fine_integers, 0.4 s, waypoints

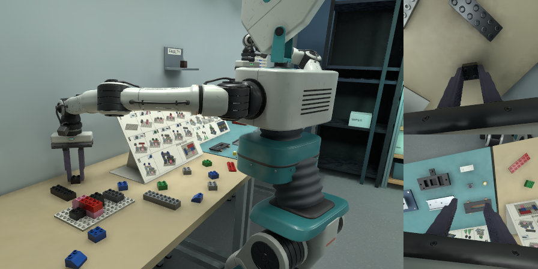R 430 -260 293, 0 0 -100, 0 100 0, 57. L 537 521 20, 0 0 -100, 41 91 0, 30. Base. Camera -449 770 438, 73 -63 -25, -64 -76 4
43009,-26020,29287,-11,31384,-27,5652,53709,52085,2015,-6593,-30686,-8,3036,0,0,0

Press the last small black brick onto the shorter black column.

42998,-26017,29268,4,31404,-28,5652,52733,52420,4755,-7064,-30581,-11,2067,-8,1,0
